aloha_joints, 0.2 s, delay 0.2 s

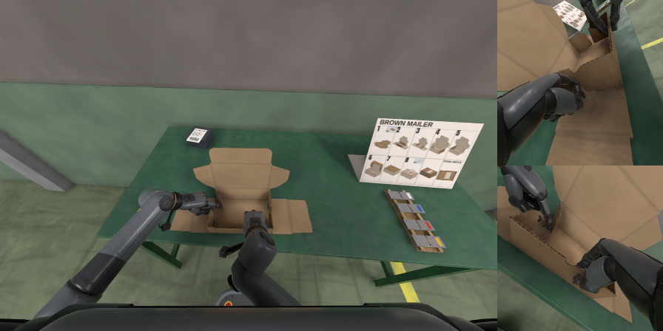R joints -17 13 -59 121 -39 -75 54, 352 -6 58, 7 0 -100, 100 1 7, 0, tips 17 38 123, 24 51 124, 6 52 124, -13 51 121. L joints -7 39 -17 115 64 -58 -44, 443 186 11, 6 -12 -99, -45 88 -14, 0, tips 35 -77 94, 30 -110 121, 6 -40 65, -13 -37 59. Torso joints 765. Base. Head 0 49. Camera 127 0 667, 66 0 -75, 0 -100 0
[-0.129, 0.678, -0.304, 2.007, 1.112, -1.010, -0.776, 0.00, 0.035, -0.077, 0.094, 0.030, -0.110, 0.121, 0.006, -0.040, 0.065, -0.013, -0.037, 0.059, -0.298, 0.234, -1.022, 2.107, -0.689, -1.305, 0.939, 0.00, 0.017, 0.038, 0.123, 0.024, 0.051, 0.124, 0.006, 0.052, 0.124, -0.013, 0.051, 0.121, 0.765, 0.000, 0.000, 0.000, -0.002, 0.852]

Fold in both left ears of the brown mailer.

[-0.117, 0.661, -0.325, 2.007, 1.073, -1.003, -0.742, 0.00, 0.036, -0.077, 0.095, 0.029, -0.111, 0.120, 0.006, -0.040, 0.065, -0.013, -0.037, 0.060, -0.298, 0.235, -1.020, 2.099, -0.685, -1.302, 0.941, 0.00, 0.023, 0.066, 0.110, 0.022, 0.032, 0.115, 0.006, 0.048, 0.122, -0.013, 0.048, 0.120, 0.765, 0.000, 0.000, 0.000, -0.005, 0.854]
